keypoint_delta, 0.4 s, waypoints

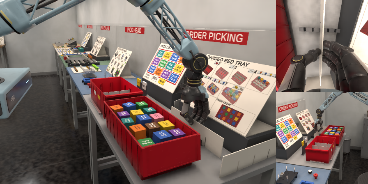R 270 412 852, 11 99 5, 90 -12 41, 1, tips 0 -14 176, 30 10 178, 0 10 179, -30 11 178. Base. Camera 508, 1 31 95, 100 -2 0

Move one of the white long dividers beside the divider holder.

R500501501483502492517497506t500492500i500508500m500509500r500507500 B500500500
